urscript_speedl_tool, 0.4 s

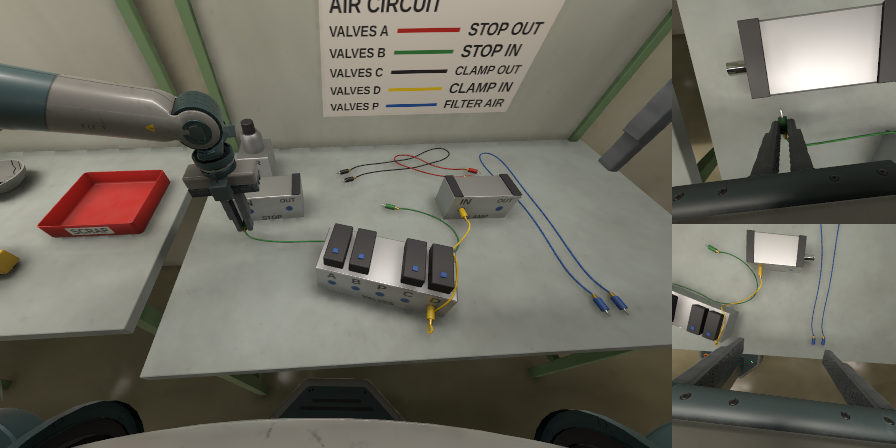R 425 195 266, 0 100 0, 100 0 -2, 128. L -218 464 378, 1 100 -1, 99 -1 13, 13. Base. Camera 1320, 0 77 63, 100 0 0

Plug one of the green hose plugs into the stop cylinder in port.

speedl(in_tool([0.000, 0.001, 0.000, 0.00, 0.00, 0.00]), a=5) # right
rq_move(0) # right
speedl(in_tool([0.009, -0.001, 0.010, 0.00, 0.00, 0.00]), a=5) # left
rq_move(255) # left
set_base([0.000, 0.000, 0.000])
